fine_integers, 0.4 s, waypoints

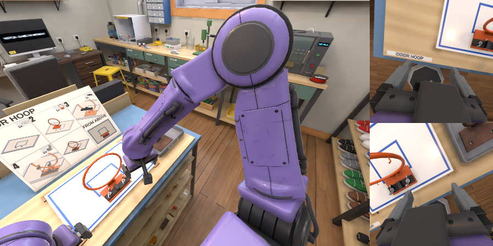R 464 -166 105, 29 -3 -96, -11 -99 0, 94. L 364 102 126, 29 6 -96, 21 -98 0, 94. Base. Camera 112 -59 605, 55 -53 -64, -70 -72 0
46400,-16631,10534,30902,-1758,4636,9356,36416,10154,12564,-30617,-3184,-4584,9400,0,0,0

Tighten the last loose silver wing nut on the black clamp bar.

43801,-21908,12446,31249,2977,4648,9400,36392,10146,12585,-30606,-3187,-4593,9400,2,0,3
